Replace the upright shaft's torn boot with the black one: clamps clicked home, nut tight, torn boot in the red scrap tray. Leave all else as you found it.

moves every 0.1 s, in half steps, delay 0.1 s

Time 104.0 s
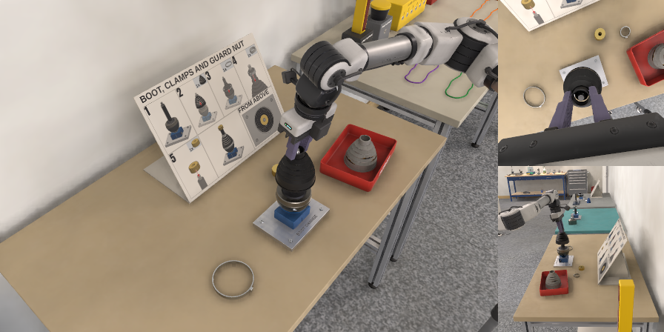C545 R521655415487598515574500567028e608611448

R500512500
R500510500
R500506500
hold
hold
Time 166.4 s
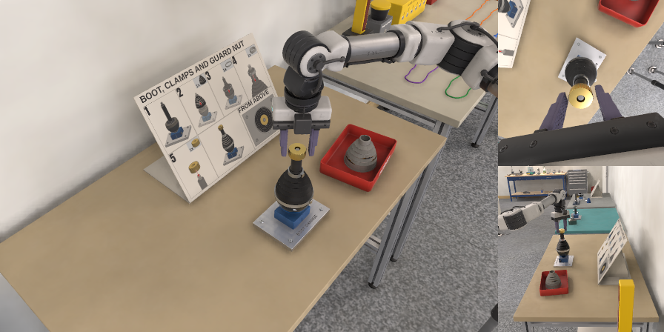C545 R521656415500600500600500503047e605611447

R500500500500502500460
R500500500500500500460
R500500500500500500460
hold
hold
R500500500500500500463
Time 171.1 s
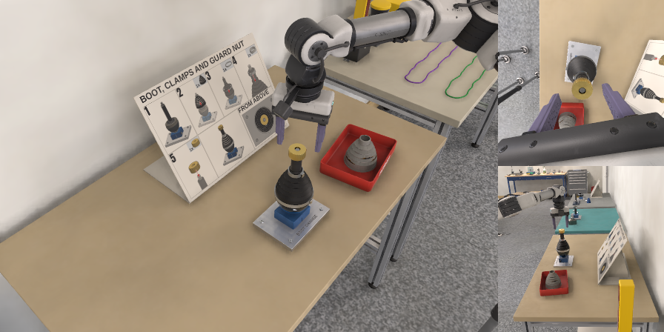C545 R523648414500600500405500531069e609595443

R564444477e541498517
R561462480e537506518
R548478485e532502513
R529490491
hold
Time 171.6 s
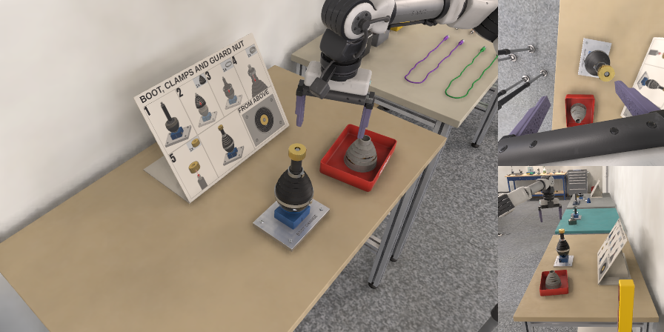C545 R537635410499600500405499531109e618592446

hold
hold
hold
hold
hold
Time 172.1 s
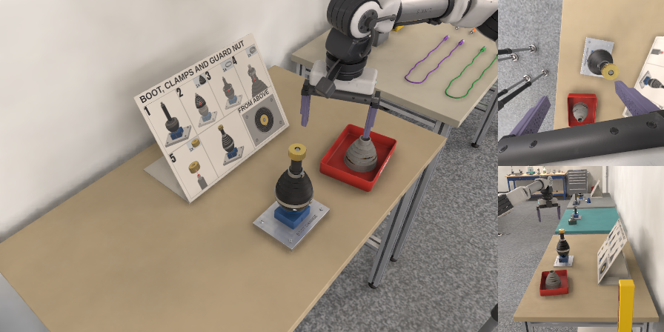C545 R538635409500600500405500531109e619592446

hold
hold
hold
hold
hold
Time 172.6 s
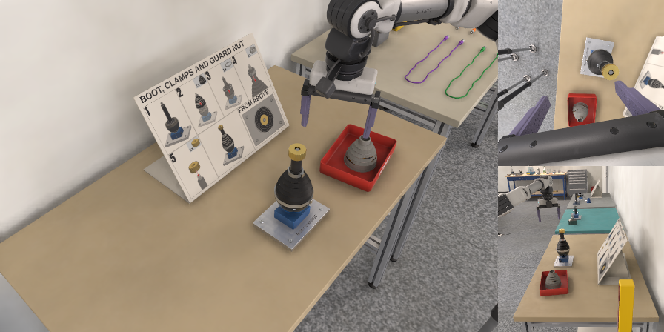C545 R538635409500600500405500531109e619592446

done
